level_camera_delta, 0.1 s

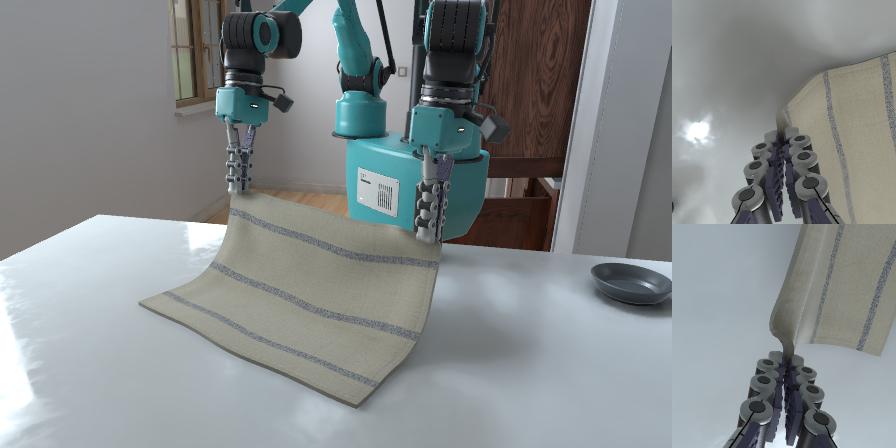R -166 228 872, -6 98 -19, -56 -19 -81, 2. L 132 228 656, -5 100 -3, -63 -5 -78, 2. Camera 1374, 1 32 95, 100 -2 0

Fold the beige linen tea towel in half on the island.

R500494500499504500498 L500495500500496500501
